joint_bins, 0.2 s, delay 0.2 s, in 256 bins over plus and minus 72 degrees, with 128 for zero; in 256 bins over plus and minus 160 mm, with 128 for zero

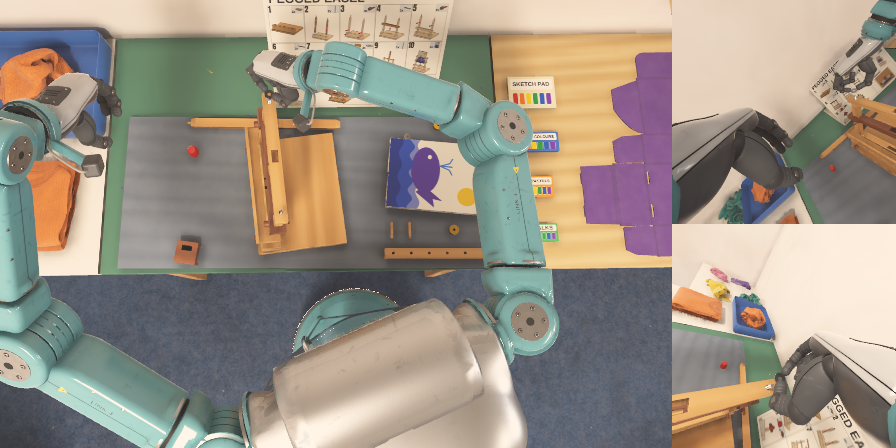R joints 94 24 -69 85 70 -66 33, 597 -25 347, 6 20 -98, 86 49 15, 4, tips 17 33 107, 18 59 108, 6 44 67. L joints 114 37 -62 74 85 -95 13, 560 223 508, 0 0 -100, -91 42 0, 33, tips 15 -23 125, 24 -70 125, 7 -71 126. Torso joints 330. Base. Camera 188 13 1154, 16 -7 -98, -38 -93 0

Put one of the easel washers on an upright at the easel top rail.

124 130 129 129 128 132 128 1 128 128 128 128 128 128 128 128 128 128 128 128 128 128 128 128 88 128 128 128 128 128 128 128 128 128 128 128 128 128
